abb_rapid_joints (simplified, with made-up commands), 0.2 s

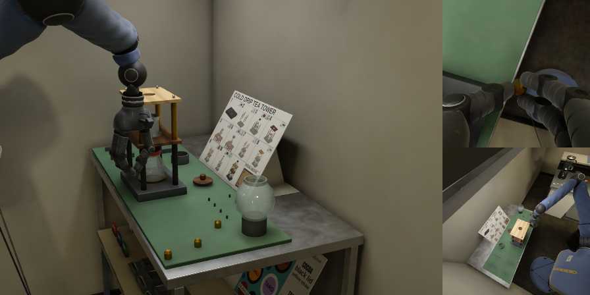R joints 127 46 -122 130 -72 18 -37, 576 -251 155, -4 -2 -100, -90 -44 5, 5, tips 0 -14 176, 15 14 178, -15 12 177. Torso joints 602. Base. Camera 482 -1605 643, 24 92 -31, 97 -25 1
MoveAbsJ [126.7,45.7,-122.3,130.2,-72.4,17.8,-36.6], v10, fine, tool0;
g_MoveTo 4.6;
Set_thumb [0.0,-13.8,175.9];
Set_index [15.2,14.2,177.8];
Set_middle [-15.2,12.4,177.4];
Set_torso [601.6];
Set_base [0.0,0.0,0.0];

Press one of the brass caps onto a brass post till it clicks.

MoveAbsJ [130.3,45.6,-120.7,129.4,-74.9,23.1,-37.7], v300, fine, tool0;
g_MoveTo 0.0;
Set_thumb [0.0,2.2,168.9];
Set_index [15.2,0.2,171.8];
Set_middle [-15.2,0.4,172.4];
Set_torso [602.8];
